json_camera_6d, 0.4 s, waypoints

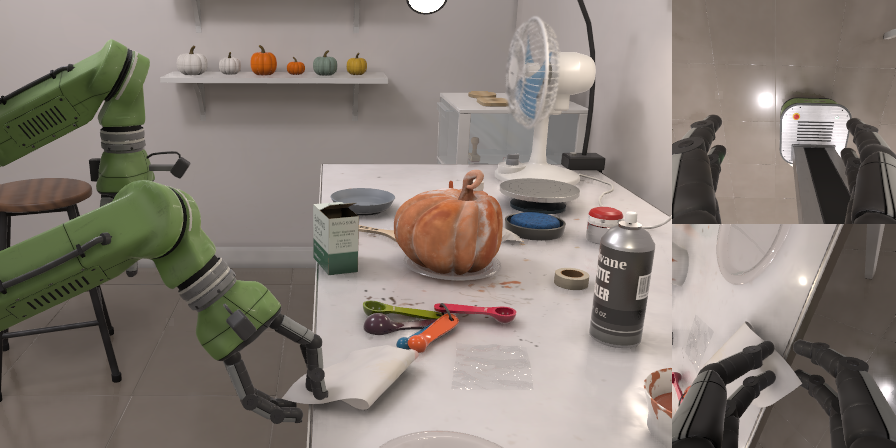R -39 192 792, 61 77 18, -75 63 -21, 19, tips 19 -17 147, 18 18 147, -18 17 147, -18 -18 147. L -299 37 1040, -1 95 30, 1 30 -95, 126, tips 18 74 147, 18 -74 147, -18 -74 147, -18 74 147. Camera 1187, 0 -95 -30
{"right": {"position": [-0.039, 0.192, 0.792], "rotation": [0.275, 0.005, -0.961, -0.746, 0.632, -0.210], "gripper": 0.019, "thumb": [0.019, -0.017, 0.147], "index": [0.018, 0.018, 0.147], "middle": [-0.018, 0.017, 0.147], "ring": [-0.018, -0.018, 0.147]}, "left": {"position": [-0.299, 0.037, 1.040], "rotation": [1.000, 0.003, 0.010, 0.008, 0.304, -0.953], "gripper": 0.126, "thumb": [0.018, 0.074, 0.147], "index": [0.018, -0.074, 0.147], "middle": [-0.018, -0.074, 0.147], "ring": [-0.018, 0.074, 0.147]}}

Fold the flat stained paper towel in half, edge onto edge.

{"right": {"position": [-0.042, 0.190, 0.790], "rotation": [0.275, 0.008, -0.961, -0.744, 0.634, -0.208], "gripper": 0.005, "thumb": [0.019, -0.009, 0.147], "index": [0.018, 0.010, 0.147], "middle": [-0.018, 0.007, 0.147], "ring": [-0.018, -0.010, 0.147]}, "left": {"position": [-0.299, 0.036, 1.040], "rotation": [1.000, 0.002, 0.009, 0.008, 0.304, -0.953], "gripper": 0.126, "thumb": [0.018, 0.074, 0.147], "index": [0.018, -0.074, 0.147], "middle": [-0.018, -0.074, 0.147], "ring": [-0.018, 0.074, 0.147]}}
